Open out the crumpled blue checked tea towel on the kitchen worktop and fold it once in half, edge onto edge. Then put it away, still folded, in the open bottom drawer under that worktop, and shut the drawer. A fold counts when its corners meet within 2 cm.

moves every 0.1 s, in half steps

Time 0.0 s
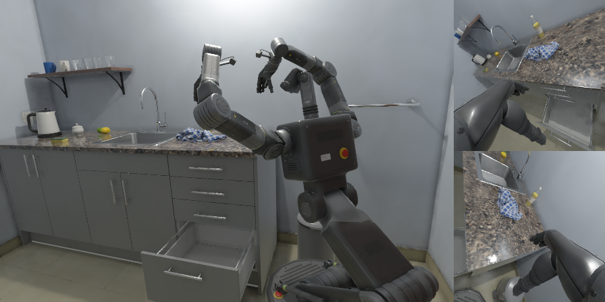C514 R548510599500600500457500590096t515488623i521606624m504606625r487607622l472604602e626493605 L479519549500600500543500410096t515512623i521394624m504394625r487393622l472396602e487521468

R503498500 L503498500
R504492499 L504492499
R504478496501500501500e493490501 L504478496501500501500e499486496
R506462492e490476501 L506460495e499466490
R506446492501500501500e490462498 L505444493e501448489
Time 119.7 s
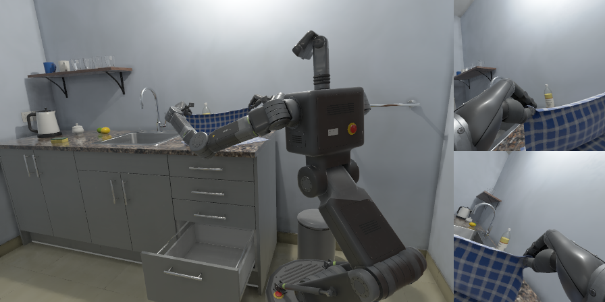C514 R537539683438563546471426561000t515541625i520553626m504548626r488547622l472549609e641562628 L444538636536551578530573439000t514458624i523451625m505452626r487453622l472451609e472561526

R525558453487494501500e536538483 L525556453493506493500
R523556454489494499500 L525558453492506491500
R525558456487494498500 L525558453491506490500
R525552459489496499500 L523552457492504491500
R523548460489498499500 L523546460492504494500e502514449
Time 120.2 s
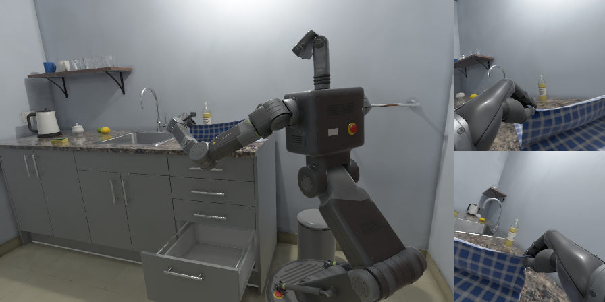C514 R542553672436567538469432567000t515542625i520553626m504548626r488547622l472549609e650571623 L449552625542553574533567434000t514458624i523451625m505452626r487453622l472451609e473569512

R520544463492498497500 L522542461493502495500e501508450
R519542464490498495500 L520540463492502497500
R519540464490500495500 L520540463490502495500
R519540461490500495500 L520540463490502495500
R518536467493500495500 L518536467493500495500
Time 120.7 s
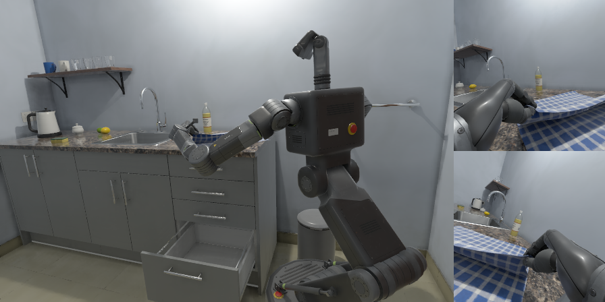C514 R546563663438572532466439572000t515542625i520553626m504548626r488547622l472549609e655577619 L454563616545556569534561429000t514458624i523450625m505452626r487453622l472451609e473571500

R517532471493500495500 L515530472494500497500
R511518482496500498500 L511516482496500498500
L506504492
hold
hold
R503498500
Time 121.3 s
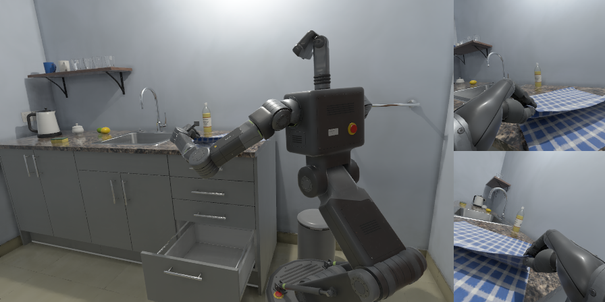C514 R548567660439573530466441573000t515542625i520553626m504548626r488547622l472549609e657579617 L455566613545557568535559427000t514458624i523450625m505452626r487453622l472451609e474571495

hold
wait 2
R508506490509494498500 L508504490504508513500
R512514481519488497500 L512512481510514526500
R514518474523484495500e542502489 L515518475513518535500
R515516472524484497500e539500489 L517516474513518535500
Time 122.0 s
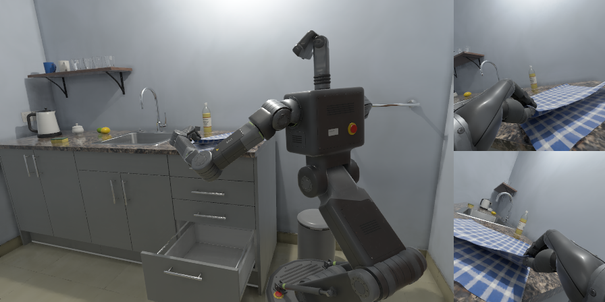C514 R549569657438571534459434563000t515542625i520553626m504548626r488547622l472549609e662580616 L457569610542560568518568429000t514458624i523451625m505452626r487453622l472451609e476575495

R515518475523484495500 L517516474513520535500
R515520475523484495500 L518518475513520535500
R514518477523484495500 L517518477514520536500
R515520475523486495500 L517516477514518536500
R514516479523486495500 L515514478514518533500
